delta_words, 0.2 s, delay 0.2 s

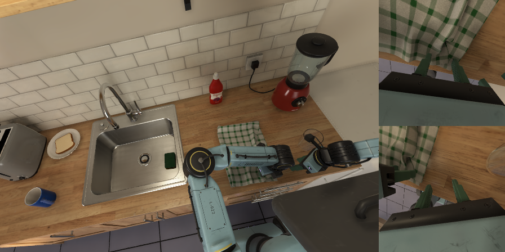R 372 802 260, -31 94 15, 76 15 63, 50. L 247 828 236, 1 100 4, 97 -1 25, 50. Camera 1773, -11 85 52, 99 13 0

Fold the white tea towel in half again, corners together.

R right 0 L right 3 down 13 near 9 tipnear 2 ccw 3 tipright 1
